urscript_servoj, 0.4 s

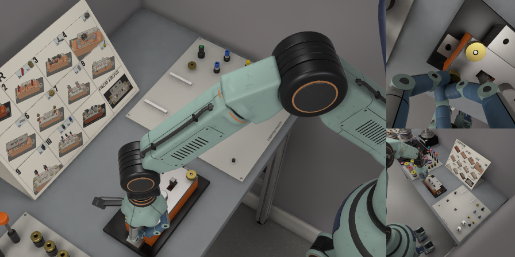R joints -39 35 93 -6 46 128, 410 341 76, 1 1 -100, 7 -100 -1, 6, tips 0 -9 143, -10 5 134, -9 -9 138. Torso joints 287. Base. Camera 48 704 1153, 32 -49 -81, -83 -56 0
servoj([-0.6750, 0.6050, 1.6301, -0.1012, 0.7995, 2.2405])
rq_move(244)
set_thumb([0.000, -0.009, 0.143])
set_index([-0.010, 0.005, 0.134])
set_middle([-0.009, -0.009, 0.138])
set_torso([0.287])
set_base([0.000, 0.000, 0.0000])

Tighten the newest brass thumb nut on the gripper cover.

servoj([-0.6756, 0.6066, 1.6268, -0.1017, 0.8017, 2.2414])
rq_move(245)
set_thumb([0.000, -0.014, 0.145])
set_index([0.011, 0.007, 0.145])
set_middle([-0.010, 0.007, 0.145])
set_base([0.000, 0.000, -0.0003])
